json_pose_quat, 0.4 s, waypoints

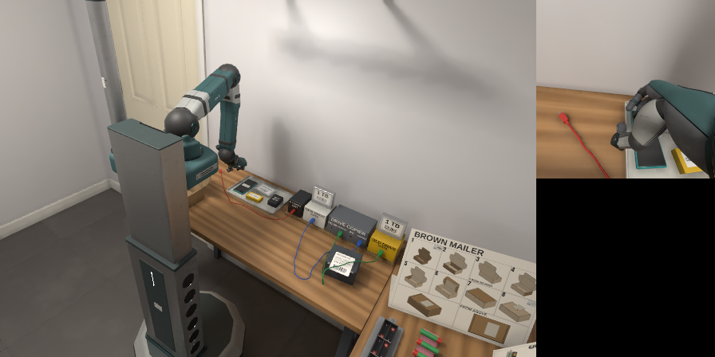R 512 116 86, 17 46 -87, 91 -41 -4, 17, tips 17 25 107, 17 69 108, 7 44 74. Base. Camera -679 -796 1005, 72 43 -54, 54 -84 6
{"arm": {"position": [0.512, 0.116, 0.086], "rotation": [0.154, -0.815, -0.522, -0.201], "gripper": 0.017, "thumb": [0.017, 0.025, 0.107], "index": [0.017, 0.069, 0.108], "middle": [0.007, 0.044, 0.074]}, "base": [0.000, 0.000, 0.000]}

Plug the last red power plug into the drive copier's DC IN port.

{"arm": {"position": [0.543, 0.241, 0.023], "rotation": [0.164, -0.741, -0.620, -0.198], "thumb": [0.016, 0.024, 0.106], "index": [0.017, 0.068, 0.108]}}
